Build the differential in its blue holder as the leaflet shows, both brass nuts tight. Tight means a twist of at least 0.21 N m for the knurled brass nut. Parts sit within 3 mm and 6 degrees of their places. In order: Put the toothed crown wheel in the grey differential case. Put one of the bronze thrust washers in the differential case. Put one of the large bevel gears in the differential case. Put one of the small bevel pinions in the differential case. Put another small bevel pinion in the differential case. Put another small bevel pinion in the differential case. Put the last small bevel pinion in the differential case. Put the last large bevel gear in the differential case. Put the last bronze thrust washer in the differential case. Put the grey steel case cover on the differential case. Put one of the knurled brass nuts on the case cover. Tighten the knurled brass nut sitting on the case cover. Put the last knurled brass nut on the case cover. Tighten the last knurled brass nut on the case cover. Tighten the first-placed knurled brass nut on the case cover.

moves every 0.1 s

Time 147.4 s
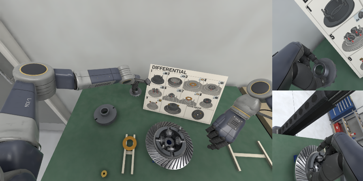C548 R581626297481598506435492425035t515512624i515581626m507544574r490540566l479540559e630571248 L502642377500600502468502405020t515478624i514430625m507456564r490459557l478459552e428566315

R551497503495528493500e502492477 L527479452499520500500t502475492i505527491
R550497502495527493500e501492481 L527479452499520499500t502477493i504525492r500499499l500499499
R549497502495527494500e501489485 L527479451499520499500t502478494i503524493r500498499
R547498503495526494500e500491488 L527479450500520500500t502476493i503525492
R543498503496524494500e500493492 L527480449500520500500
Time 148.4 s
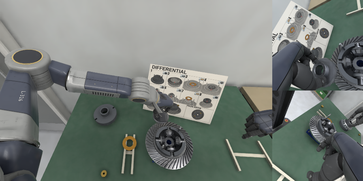C548 R618624301498600500401498485035t515512624i515581626m507544574r490540566l479540559e631564236 L532626324501600501411501455021t515478624i514430625m507455563r490457556l478458551e431555316

L526501449500520500500e527505505
L523511457500517499500t503474492i505526491e524512505
L516525466499513500500e522519504
Re500498502 L508528481499507500500e515519502
L501526492t503472491i503528490e508519500
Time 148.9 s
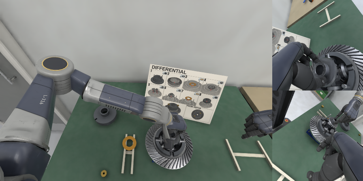C548 R618625301499600500401499485035t515512624i515581626m507544574r490540566l479540559e630564236 L542638307501600500403501477021t515478624i517430626m507455563r490457556l478458551e443563318

L499514499t503470490i503530489e501510500
Lt503469490i503531488e500503500
L499498498
Lt505470490
R499499499 Lt507469490
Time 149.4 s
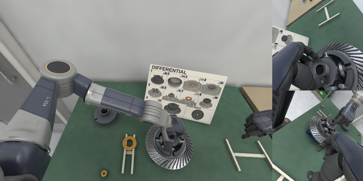C548 R618625301499600500401499484035t515512624i515581626m507544574r490540566l479540559e631564236 L542641307501600500403501477020t512478624i520430626m507455563r490457556l478458551e443566318

hold
L499497500
R498499500 Lt507469490
hold
L499498499t508469490
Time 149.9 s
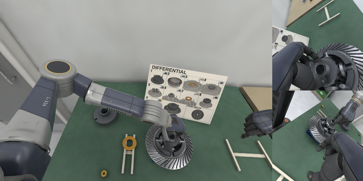C548 R618625302499600500401499484035t515512624i515581626m507544574r490540566l479540559e631564236 L542641307501600500403501477020t515478624i520430626m507455563r490457556l478458551e443566318

hold
hold
L500501499503500498500
L500504500504500497500
L500504499503500498500
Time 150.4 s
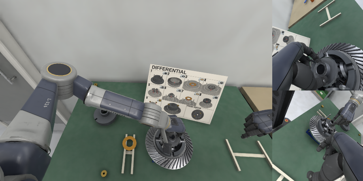C548 R618625302499600500401499484035t515512624i515581626m507544574r490540566l479540559e631564236 L543643307503600504403504477021t518478624i520430626m507455563r490457556l478458551e443568318

L499502498501501499500e501501500
L499501498500505499500e501493501
L499500498500509500500
L500499499500511500500
L500499499500510500500
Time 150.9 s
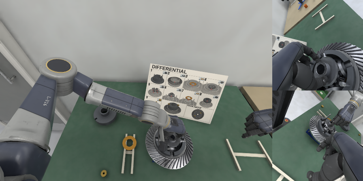C548 R618624302499600500401499484035t515512624i515581626m507544574r490540566l479540559e631564236 L543643307504600504401505490021t518478624i520430626m507455563r490457556l478458551e444564318

L499499500500502500500
L499499499500493500500
L498498499500489499500
L499498498500489499500
L499498499500493500500e502506499
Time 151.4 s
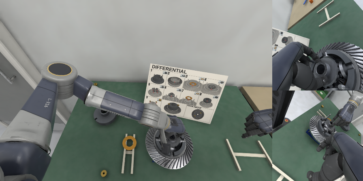C548 R618624302499600500401499484035t515512624i515581626m507544574r490540566l479540559e631564236 L543644307504600504403505478021t518478624i520430626m507455563r490457556l478458551e443568318

Lt505469489
hold
hold
L498498499
L497498500
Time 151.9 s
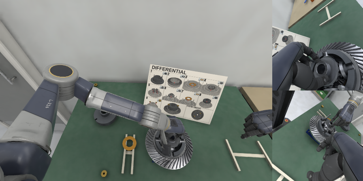C548 R618625302499600500401499484035t515512624i515581626m507544574r490540566l479540559e631564236 L543645308504600504403505477021t521478624i520430626m507455563r490457556l478458551e443569318

L497498500
hold
hold
hold
L499499499t500479495i499523493
Lt500495499i499505499
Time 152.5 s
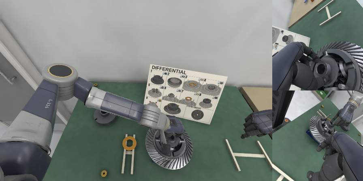C548 R618625302499600500401499484035t515512624i515581626m507544574r490540566l479540559e631564236 L543645308504600504403505477021t521478624i519430626m507455563r490457556l478458551e443569318

Lt500501500i501499500
Lt500502500i501498500
L498499498t500503500i501497500
Lt499506500i500495500m500500501r500501501l500500501
L498499499t497511500i499487500m500501505r500502504l501502503
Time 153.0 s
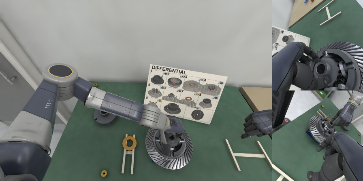C548 R618625302499600500401499484035t515512624i515581626m507544574r490540566l479540559e631564236 L543645308504600504403505477027t521482624i519425626m507455563r490457556l478458551e443569318

L499497499t495509500i497490500m500502507l500501503
L499492499i497494499m500502508r500501507l501502505e501492501
L499487499t497502500m500500506r500501505l500501503e501489501
L499480499t498500500i498500499m500499504r500500504l500500502e499484501
L499475499i499500500r500500502l500500502e498481501
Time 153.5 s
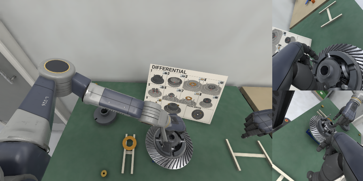C548 R618625302499600500401499484035t515512624i515581626m507544574r490540566l479540559e631564236 L543638308504600504403505477040t516491624i516416625m507457573r490460564l478460556e443564318

Re500499501 L498477499r500500502e499483500
L498482499m500500501e498486500
R499499499e500503501 L498490500l501500501
Lr500500501l501500501
hold
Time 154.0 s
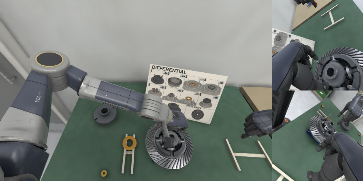C548 R618625302499600500401499484035t515512624i515581626m507544574r490540566l479540559e631565236 L542632308504600504403505477040t515491624i515416625m507457574r490460565l479461558e442559318

Ll500500501
L498499498t500504500i500496500
L494492499500499500500t500513500i500487500
L486486500t500516500i500485500
L470490502500497500500t500512500e471487495
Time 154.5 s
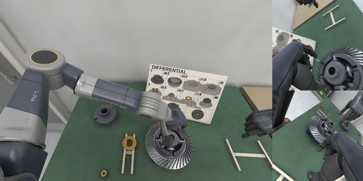C548 R618625302499600500401499484035t515512624i515581626m507544574r490540566l479540559e630564236 L540628308504600504403505476057t515502625i515404626m507456574r490460566l479461559e438556318

L455497504499496500500e458489490
L447500504499495501500i500499500e452491485
L445501504499495501500e450492480
L446506504499495501500e452494477
L448516503498495501500e457501475
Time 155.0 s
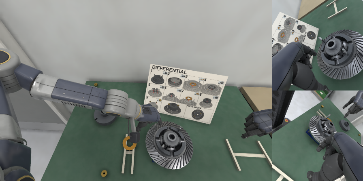C548 R618625302499600500401499484035t515512624i515581626m507544574r490540566l479540559e631564236 L513629311503600503406504467064t515507625i515399625m507456574r490460566l479461559e413552308

L455529502499496501500e465512478
L463538502499497501500
L471542502499497501500
L477543502
L483535501500498501500
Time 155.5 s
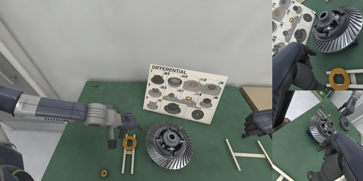C548 R618625302499600500401499484035t515512624i515581626m507544574r490540566l479540559e631565236 L494649312502600501408502462064t515507625i515399625m507456574r490460566l479461559e399564298

L487525500
L493513499
L497504499500500500500
hold
hold
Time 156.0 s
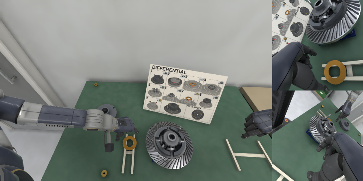C548 R618625302499600500401499484035t515512624i515581626m507544574r490540566l479540559e631565236 L491656312501600501408501460064t515507625i515400625m507456574r490460566l479461559e397569296

L502511498
L503523496
L503532494
L502534494
L501531496
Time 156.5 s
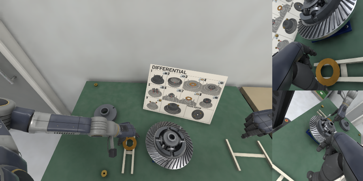C548 R618625302499600500401499484035t515512624i515581626m507544574r490540566l479540559e631565236 L492667311501600501408501461064t515507625i515400625m507456574r490460566l479461559e399582294

L500523498
L500513499
hold
hold
hold
Lt500492500i500508500
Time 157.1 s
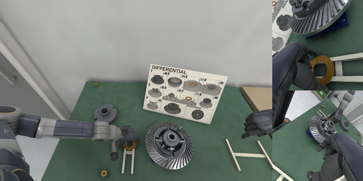C548 R618625302499600500401499484035t515512624i515581626m507544574r490540566l479540559e631565236 L493675310501600501408501460064t515507625i515400625m507456574r490460566l479461559e400588292

Lt500489500i500512500
Lt500490500
Lt500499500i500501500r500500499
Lt500495501i500505501m500500497r500500497l500500498
hold
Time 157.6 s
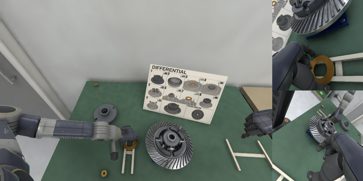C548 R618625302499600500401499484035t515512624i515581626m507544574r490540566l479540559e631565236 L493675310501600501408501460049t515497625i515410626m507456573r490460564l479461558e400588292

L499497499t500493500i500507500m500500497r500500497l501500497
L499492499m500500497r500500497
L499483500m500500497l501499498
L499473500m500500497r500500497l500500498e498477508
L500465499m500500497l500500498e497470509
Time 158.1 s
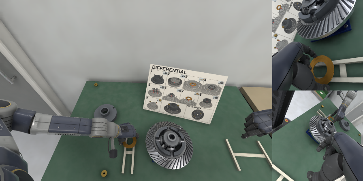C548 R618625302499600500401499484035t515512624i515581626m507544574r490540566l479540559e631564236 L493666311501600501408501460048t515497625i515411626m507456568r491460560l479460555e399582294

L500459499e496465508
L503455499m500500497r499499498l500499498e501461510
L508453499500501500500
L514452499500502500500
L521452497500502500500
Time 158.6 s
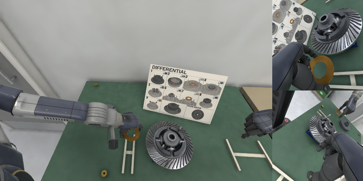C548 R618625302499600500401499484035t515512624i515581626m507544574r490540566l479540559e631564236 L498641311501600501408501462048t515497625i515411626m507456565r490459558l478459553e400562299

L530457495500503500500m500499500r500499499
L539465495500504500500e534478523
L547475495500505500500e543487526
L552487495500505500500e551499526
L554496494500505499500e554506523
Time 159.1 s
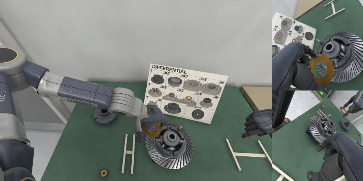C548 R618624302499600500401499484035t515512624i515581626m507544574r490540566l479540559e631564236 L522626309500600501405501470049t515497625i515411626m507455565r490458558l478459553e420552311

L553499493500506499500e552507519
R498499498 L546508494500505499500e549512513
L536522496500504499500
L522530497
L509529499
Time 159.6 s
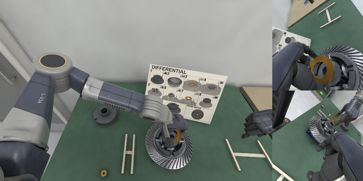C548 R618625302499600500401499484035t515512624i515581626m507544574r490540566l479540559e630564236 L542637307501600500403501477049t515497625i515411626m507455565r490458558l478459553e442560318

L500521499
L498509499
hold
hold
L500503499500500501500
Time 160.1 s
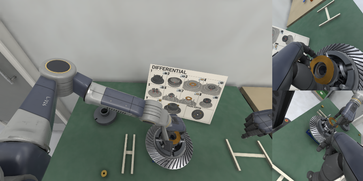C548 R618625302499600500401499484035t515512624i515581626m507544574r490540566l479540559e631564236 L542641307501600500403501476049t515497625i515411626m507455565r490458558l478459553e444565319

L501507499e508501500
L501506500
hold
L498501499
hold
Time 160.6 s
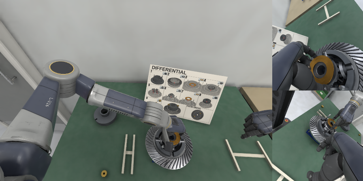C548 R618625302499600500401499484035t515512624i515581626m507544574r490540566l479540559e631565236 L543644307500600500403501477049t515497625i515411626m507455565r490458558l478459553e445566319

L499501498
hold
hold
L500500499
L500501499
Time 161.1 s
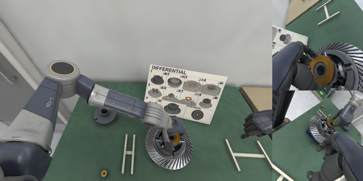C548 R618625302499600500401499484035t515512624i515581626m507544574r490540566l479540559e631565236 L543645307500600500403501476049t515497625i515411626m507455565r490458558l478459553e445567319

hold
L499500500
L498501500
L498501499
L499500498
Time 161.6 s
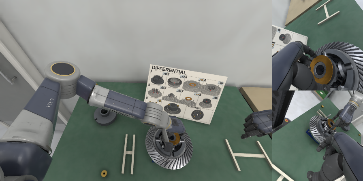C548 R618625302499600500401499484035t515512624i515581626m507544574r490540566l479540559e631565236 L543645307501600500403501477049t515497625i515411626m507455565r490458558l478459553e445567318

hold
hold
hold
L499502499
L499505499
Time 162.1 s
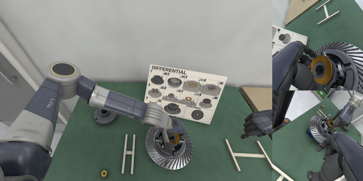C548 R618625302499600500401499484035t515512624i515581626m507544574r490540566l479540559e631565236 L543646307500600500403501477049t515497625i515411626m507455565r490458558l478459553e446568318

L499506499
L498505499
hold
hold
L499499499
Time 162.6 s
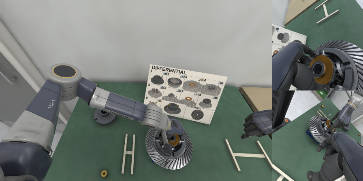C548 R618625302499600500401499484035t515512624i515581626m507544574r490540566l479540559e631565236 L543648307501600500403501477049t515497625i515411626m507455565r490458558l478459553e445569318

hold
Lt500495500i501504500
L499500499t500498500i500501500
L499500499500501500500t500501500i500499500
Lt500502500i500498500
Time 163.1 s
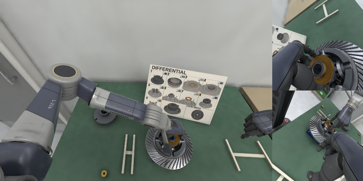C548 R618625302499600500401499484035t515512624i515581626m507544574r490540566l479540559e631565236 L543648307500600500403501477050t515498625i515410625m507455565r490458558l478459553e446569318

L499499499500499500500t500504500i500497500
L499499499500499500500t500504500i500496500
L499499498500501500500t500506500i500493500m500501504r500500503l500500502
Lt500503500m500500506r500500504
L499497499500500500500t500502500m500500506r500501503l500502505
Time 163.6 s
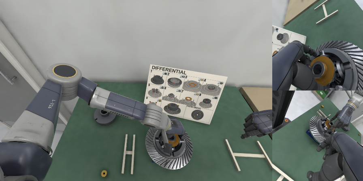C548 R618625302499600500401499484035t515512624i515581626m507544574r490540566l479540559e631565236 L543648307500600500403500477060t515504625i515402625m507456569r490458561l478459554e446569318

L499491499m500500505r500500502
L498483499m500501504r500500502l501501504
L498475499r500500502e499482501
L499470499r500500502e499478501
Re500499501 L499472499r500500502l500500501e498481500
